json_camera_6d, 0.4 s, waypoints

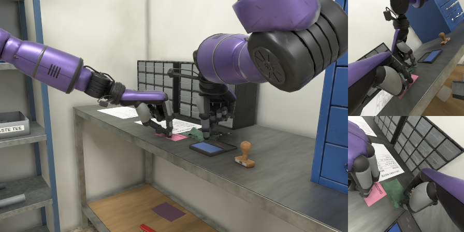R 140 66 1089, -2 97 23, 36 -21 91, 8, tips 27 60 217, 27 111 219, 11 76 128, -17 71 114, -37 68 103. L -25 66 1092, 44 84 30, -86 49 -10, 0, tips 22 -77 211, 43 -80 216, 4 -78 114, -17 -74 102, -39 -72 92. Camera 1207, 1 -98 -22
{"right": {"position": [0.140, 0.066, 1.089], "rotation": [-0.933, -0.098, 0.347, 0.360, -0.208, 0.909], "gripper": 0.008, "thumb": [0.027, 0.060, 0.217], "index": [0.027, 0.111, 0.219], "middle": [0.011, 0.076, 0.128], "ring": [-0.017, 0.071, 0.114], "little": [-0.037, 0.068, 0.103]}, "left": {"position": [-0.025, 0.066, 1.092], "rotation": [0.236, 0.216, -0.947, -0.865, 0.491, -0.104], "gripper": 0.000, "thumb": [0.022, -0.077, 0.211], "index": [0.043, -0.080, 0.216], "middle": [0.004, -0.078, 0.114], "ring": [-0.017, -0.074, 0.102], "little": [-0.039, -0.072, 0.092]}}

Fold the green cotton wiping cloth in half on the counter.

{"right": {"position": [0.140, 0.069, 1.089], "rotation": [-0.933, -0.096, 0.347, 0.360, -0.209, 0.909], "gripper": 0.009, "thumb": [0.026, 0.059, 0.218], "index": [0.027, 0.111, 0.219], "middle": [0.011, 0.076, 0.128], "ring": [-0.017, 0.071, 0.113], "little": [-0.037, 0.069, 0.102]}, "left": {"position": [-0.024, 0.067, 1.093], "rotation": [0.238, 0.216, -0.947, -0.865, 0.491, -0.105], "gripper": 0.000, "thumb": [0.022, -0.064, 0.214], "index": [0.036, -0.091, 0.220], "middle": [0.004, -0.079, 0.108], "ring": [-0.017, -0.075, 0.096], "little": [-0.039, -0.074, 0.088]}}
